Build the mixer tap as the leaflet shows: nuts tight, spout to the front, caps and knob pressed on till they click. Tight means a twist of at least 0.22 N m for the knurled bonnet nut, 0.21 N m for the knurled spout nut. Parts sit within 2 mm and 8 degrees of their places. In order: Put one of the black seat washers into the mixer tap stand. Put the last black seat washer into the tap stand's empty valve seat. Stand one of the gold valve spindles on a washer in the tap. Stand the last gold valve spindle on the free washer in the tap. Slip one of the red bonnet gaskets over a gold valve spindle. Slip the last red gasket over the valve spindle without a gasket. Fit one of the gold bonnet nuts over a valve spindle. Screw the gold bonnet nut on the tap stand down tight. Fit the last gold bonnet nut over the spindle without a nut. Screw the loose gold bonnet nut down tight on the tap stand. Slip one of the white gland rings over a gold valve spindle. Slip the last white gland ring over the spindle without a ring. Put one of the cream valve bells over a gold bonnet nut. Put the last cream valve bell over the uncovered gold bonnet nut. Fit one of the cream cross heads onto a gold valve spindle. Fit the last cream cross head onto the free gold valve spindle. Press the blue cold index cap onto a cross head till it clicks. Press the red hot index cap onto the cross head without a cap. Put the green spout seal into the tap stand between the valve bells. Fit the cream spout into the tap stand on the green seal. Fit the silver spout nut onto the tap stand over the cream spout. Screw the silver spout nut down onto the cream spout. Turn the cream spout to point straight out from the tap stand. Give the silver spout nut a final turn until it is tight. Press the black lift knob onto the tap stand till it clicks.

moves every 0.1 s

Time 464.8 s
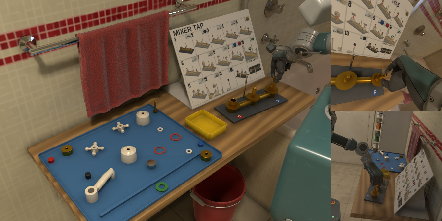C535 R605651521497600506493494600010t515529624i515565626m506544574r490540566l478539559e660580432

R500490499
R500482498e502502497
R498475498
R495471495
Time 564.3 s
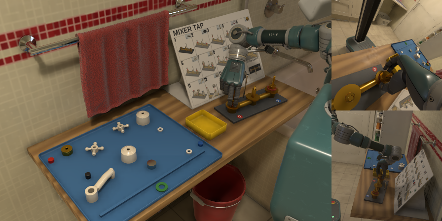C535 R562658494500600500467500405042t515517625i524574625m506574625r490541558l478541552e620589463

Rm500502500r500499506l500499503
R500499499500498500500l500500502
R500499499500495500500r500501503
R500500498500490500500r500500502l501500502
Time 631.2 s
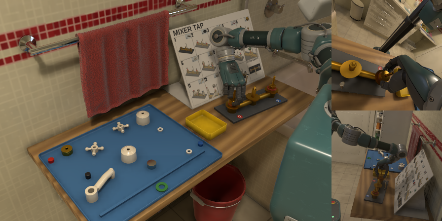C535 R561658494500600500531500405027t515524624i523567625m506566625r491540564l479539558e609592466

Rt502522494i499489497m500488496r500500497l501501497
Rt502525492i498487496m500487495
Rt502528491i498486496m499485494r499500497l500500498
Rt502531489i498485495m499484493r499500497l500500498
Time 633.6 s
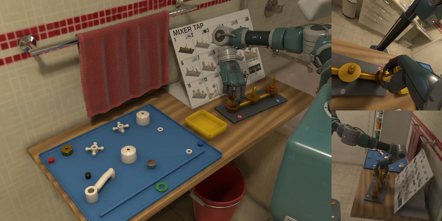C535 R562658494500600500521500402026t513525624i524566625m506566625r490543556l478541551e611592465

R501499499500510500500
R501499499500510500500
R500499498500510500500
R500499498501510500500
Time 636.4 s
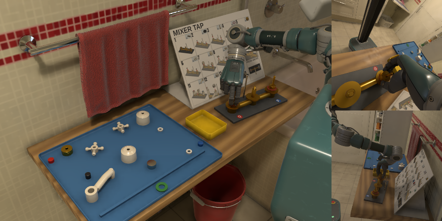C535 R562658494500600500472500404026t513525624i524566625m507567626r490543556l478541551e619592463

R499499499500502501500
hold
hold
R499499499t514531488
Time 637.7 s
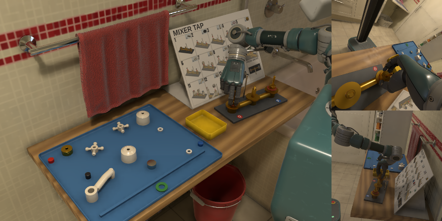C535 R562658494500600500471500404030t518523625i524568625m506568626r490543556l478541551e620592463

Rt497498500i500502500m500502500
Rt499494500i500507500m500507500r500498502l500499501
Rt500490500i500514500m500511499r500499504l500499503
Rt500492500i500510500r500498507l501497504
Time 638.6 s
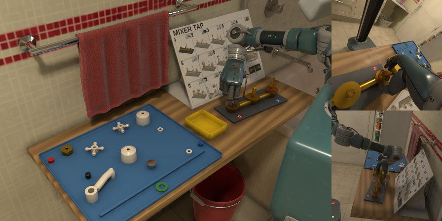C535 R561658494500600500471500404053t515513624i524581625m506581625r490541565l479539558e620592463

Rl500500502
Rr500499501
hold
Rr500499501
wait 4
R500495499500499500500
R500488498500498500500
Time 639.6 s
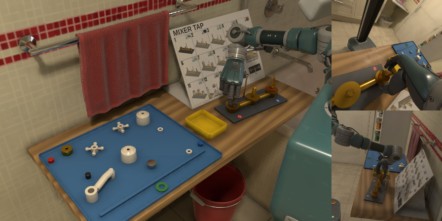C535 R561657494500600500472500404053t515513624i524581625m506581625r490540566l479539559e620592463

R500478498500496500500
R500471497501493500500e498492502
R500467497500489500500e495491503
R499468497500486500500e491492503
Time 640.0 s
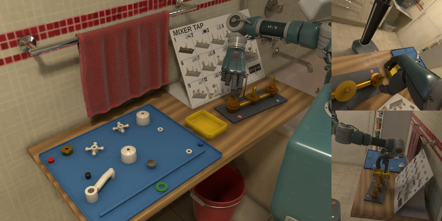C535 R561646494499600500483500401053t515513624i524581625m506581625r490540566l479539559e620589463

R498474496500483499500
R497481495500481499500
R496486494500480499500
R495488493500480500500
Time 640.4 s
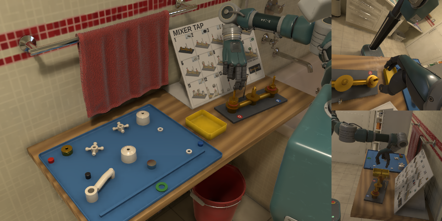C535 R560638492500600500510500400053t515513624i524581625m506581625r490540566l479539559e615587464

R493491491500480500500
R493494490500481500500e487490502
R491497488500481499500e487485502
R490497487500480500500e487485502
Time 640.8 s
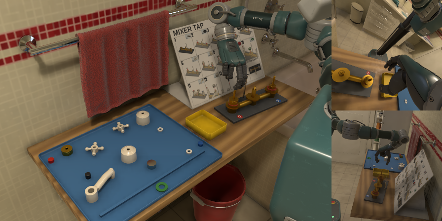C535 R557636489500600500533500406053t515513624i524581625m506581625r490540566l479539559e611584465

R489498486500480500500e486488502
R489499487500480500500e487489501
R489499487500480500500e486490501
R489498487500480500500e486490501
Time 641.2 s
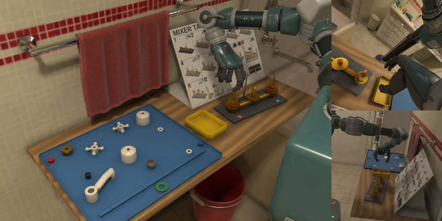C535 R552636484500600500561500421053t515513624i524581625m506581625r490540566l479539559e605579466

R490497487500481500500e487490501
R490497487500481500500e487491501
R490498487500480500500e488492500
R489498488500480500500e487493500
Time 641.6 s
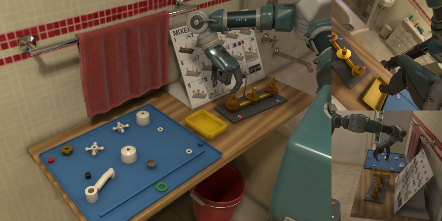C535 R548636479500600500581500441053t515513624i524581625m506581625r490540566l479539559e601575466

R489497488500480500500e488493500
R490498488500481500500e488494500
R490498488501481500500e489495500
R489497489501480500500e488495499
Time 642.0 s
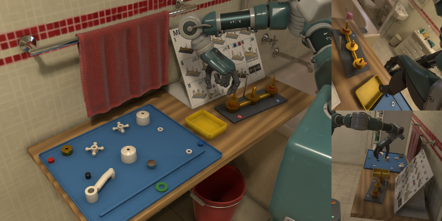C535 R544635475500600500594500465053t515513624i524581625m506581625r490540566l479539559e596572466

R488497487500480500500
R488499486500480500500
R487499486500481500500
R486500487500481500500e485491498
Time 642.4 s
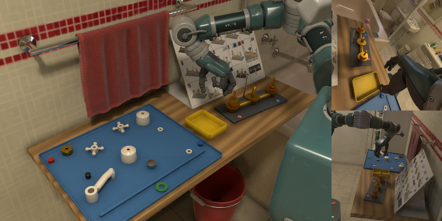C535 R538634470500600500600500492053t515513624i524581625m506581625r490540566l479539559e591570465

R485500488500481500500e484486497
R485499487500480500500e485488496
R485499487500480500500e487493497
R486499487500481500500
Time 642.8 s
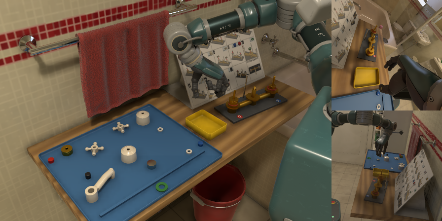C535 R532634466500600500598500520053t515513624i524581625m506581625r490540566l479539559e585566464

R485499487500481500500
R486500486500481500500
R485500486500481500500
R485500487500481500500
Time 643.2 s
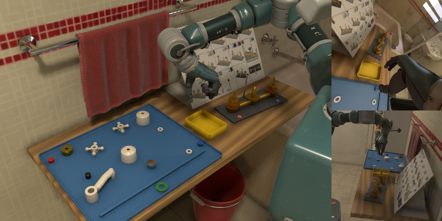C535 R526634461500600500589500546053t515513624i524581625m506581625r490540566l479539559e580564463

R485500487500480500500
R486499487500480500500
R486499487500481501500
R486499487500481501500e491494497
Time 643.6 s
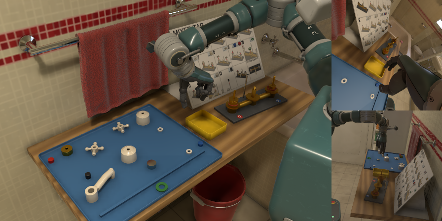C535 R521634457500600500575500566053t515513624i524581625m506581625r490540566l479539559e576563462

R485500487500481500500e491494496
R485500487501480500500
R485501487500481500500
R483499487500481501500
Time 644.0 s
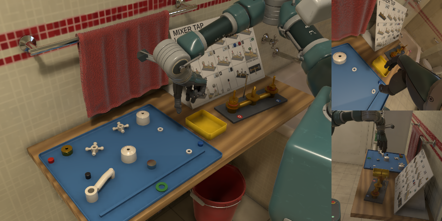C535 R514635451500600500552500586053t515513624i524581625m506581625r490540566l479539559e572561460

R479500487500482500500
R475501487500482500500
R471501488500483500500
R470501487500483501500
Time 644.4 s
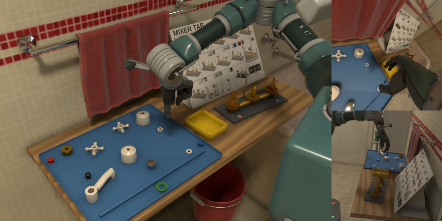C535 R503635447501600500529500596053t515513624i524581625m506581625r490540566l479539559e566561458

R470502487500483501500
R469502487500483501500
R469502488501483500500
R468502488501483500500
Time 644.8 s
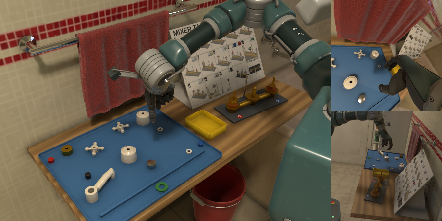C535 R490636442501600500505500600053t515513624i524581625m506581625r490540566l479539559e558561455

R469501487500483500500
R469500486500483501500
R470500486500483501500
R469502486500483501500
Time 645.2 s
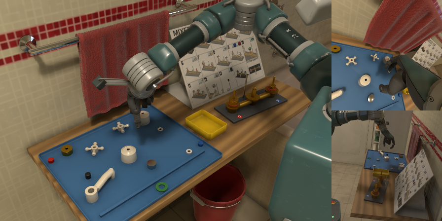C535 R478637437500600500481500598053t515513624i524581625m506581625r490540566l479539559e551562452

R469502486500483500500
R468502486500483500500
R469501486500483501500
R469502487500483501500t500502500i500499500
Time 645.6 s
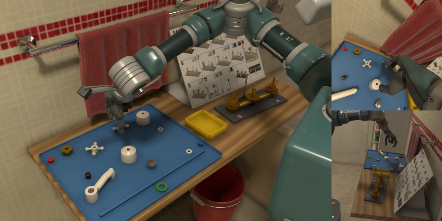C535 R465638432501600500458500591053t515513624i524581625m506581625r490540566l479539559e545564449

R468503490500484501500t500501500
R465505494500486501500
R460508501500488500500t501505500i500498500m500498500r500500499
R455511507500490500500t500502500r499500500
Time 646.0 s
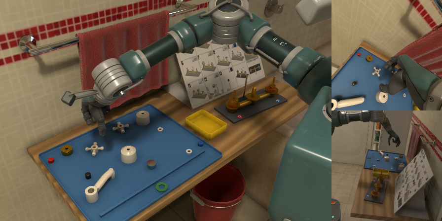C535 R449640431501600500441500581048t515516624i524579625m506580625r490540566l479539559e538568445

R453514512500491501500t500504500
R453516514500492501500t500508499i499495500m500496499r500501498l500500498
R455519514500493501500t500501500i500499500m500499500r501500500l501500500
R459522512500494501500t500498500r500500501l500500501
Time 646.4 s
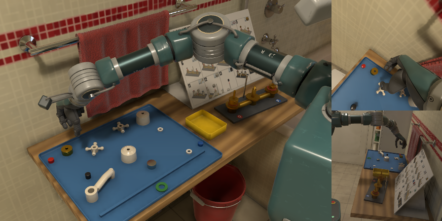C535 R430648437501600500433501574041t515520624i524576625m506577625r490540565l479539559e528577437

R471527509501496501500
R483529506t500497500
R494521503
R499509501
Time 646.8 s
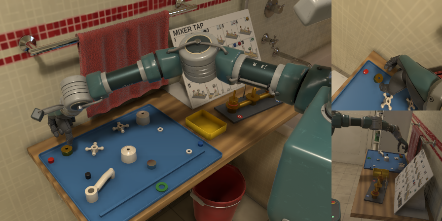C535 R424657439501600500431500572046t515516624i524577625m506578625r490540566l478539560e522587431

R501500500500500501500
hold
R501500499
R499505499
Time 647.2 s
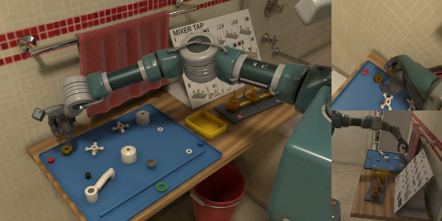C535 R424657439500600500431500572046t515516624i524577625m506578625r490540566l478539560e522587431

R499510499
R499509499
hold
hold
hold
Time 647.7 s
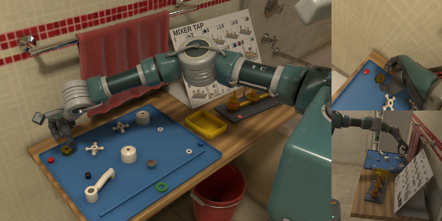C535 R423660440500600500431500572046t515516624i524577625m506578625r490540566l478539560e521590430

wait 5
R501500499
R501502499
R501505498
R502507498
R502509498
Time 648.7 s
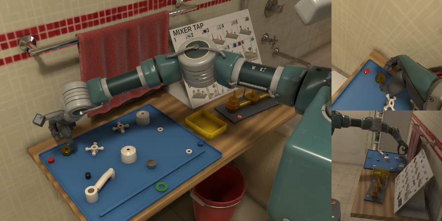C535 R423662439500600500431500572046t515516624i524577625m506578625r490540566l478539560e521590430

R501510499
R500510498
R500510499
R501509499
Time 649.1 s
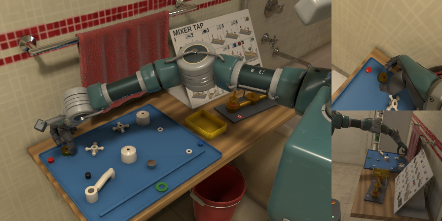C535 R423666440500600500431500572046t515516624i524577625m506578625r490540566l478539560e521593429

R502508499
R501506498
R501504498
hold
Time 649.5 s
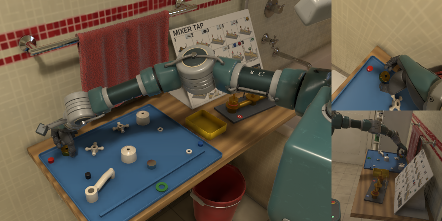C535 R423669439500600500431500572046t515516624i524577625m506577625r490540566l478539560e521595429

hold
hold
Rt500505500i500495500m501496500
hold
Rt500505500i500495500m500496500
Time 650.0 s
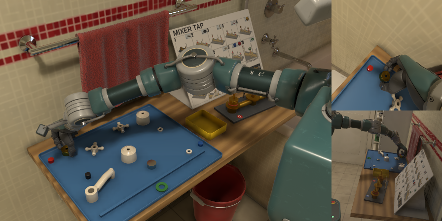C535 R423669439500600500431500572038t515520624i524573625m507573625r490540566l478539560e521595429

Rt500504500i500495500m500496500
Rt500504500i500495500m500496500
Rt500504500i500495500m500496500
Rt500504500i500495500m500496500
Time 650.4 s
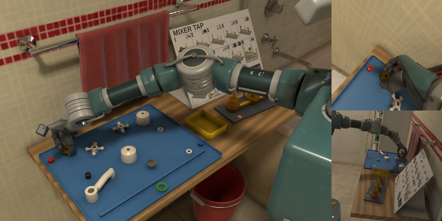C535 R423669439500600500431500572031t515523625i524568625m507569625r490540566l478539560e521595429

Rt500500499i499500500m500501500
Rt500505499i499498500m500499500r500500499l501500499
Rt501510498i499497499m500497499r500500497l501500497
Rt501512498i500494499m500495499
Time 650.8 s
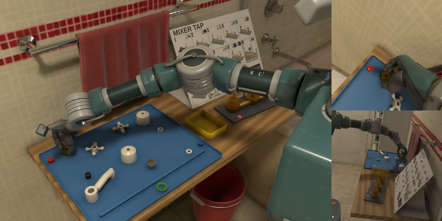C535 R423669439500600500431500572029t515525624i523568626m507569625r490540564l479539558e521595429

Ri500494498r500500497l501500497
Rt501511498i499493498m499494498r500500497l501500497
hold
Rr500500497l500500498
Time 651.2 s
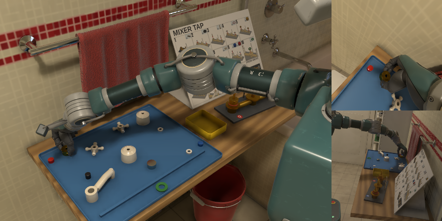C535 R423669439500600500431500572028t515525624i523567625m506568625r490540561l479539555e521595429

Rr500501497l500500498
hold
Rr500501497l500501498
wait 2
Rr500501499l500501499
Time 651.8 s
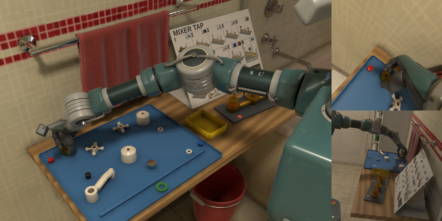C535 R423669439500600500431500572028t515525624i523567625m506568625r490541557l478541552e521595429

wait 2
Rr500501499l500501499
hold
R501497499
R501493499
R501487499
R501479499
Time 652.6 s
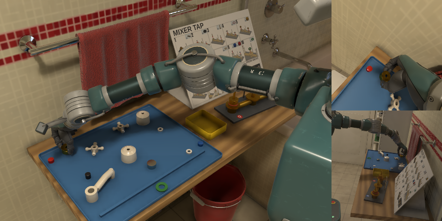C535 R423667439500600500431500572028t515525624i523567625m506568625r490542556l478542551e521593429

R505473498500501500500
R512469497500502500500t500512498r499501500
R522470493500504500500
R532472490500505500500
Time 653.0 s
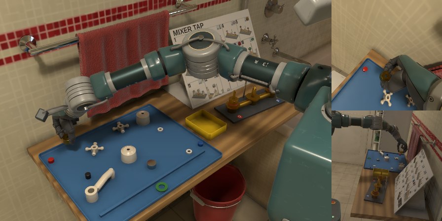C535 R428656438500600500433500574028t514525625i523567625m506568625r490543556l478542551e525584435

R539475487500506500500
R543476487500507499500
R544478490500508499500
R544480497500508499500
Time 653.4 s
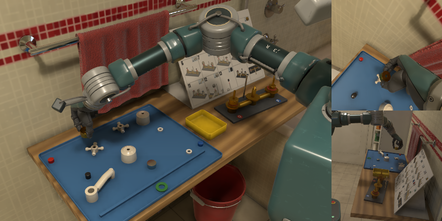C535 R444646434499600501440499580028t514525625i523567625m506568625r489543556l478542551e535573443

R545485504500507499500
R547491511499507499500
R549495514499507499500
R548496516500508499500
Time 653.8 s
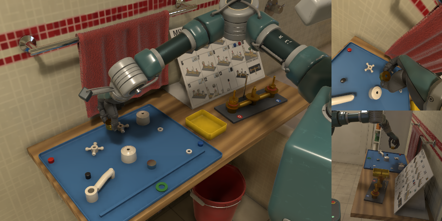C535 R463641438499600500448500586028t514525625i523567625m506568625r489543556l478542551e548568452

R547496515500507499500e535491517
R547495514500507499500
R548494514500507499500
R548494514500508499500
